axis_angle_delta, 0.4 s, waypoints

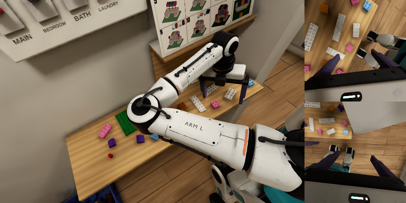R 299 -197 282, 0 0 -100, 0 -100 0, 128. L 343 112 99, -12 -16 -98, -75 -63 20, 128. Base. Camera 81 463 652, 56 -13 -82, -39 -91 -13

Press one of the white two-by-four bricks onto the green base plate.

right position: 0.0 0.0 0.0; rotation: 0.99 0.15 -0.03 0.1
left position: 0.1 -1.3 -0.7; rotation: 0.51 -0.47 -0.72 13.7
base: 0.0 0.0 0.0
